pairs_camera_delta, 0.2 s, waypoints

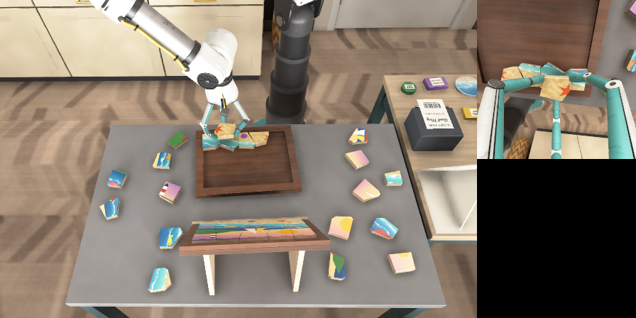R -40 -84 1080, 2 56 83, -92 -31 23, 54, tips 0 -33 199, 29 17 199, -29 17 199. Base. Camera 1734, -2 -56 -83

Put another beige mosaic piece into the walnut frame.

position x=+58 y=+3 z=-2 rotation rx=+0.0 ry=-2.5 rz=-3.7 grip=-15 thumb thumb_x=+0 thumb_y=+5 thumb_z=-1 index index_x=-7 index_y=-5 index_z=-2 middle middle_x=+6 middle_y=-4 middle_z=-1 | base forward=+0 left=+0 turn_left=+0.0
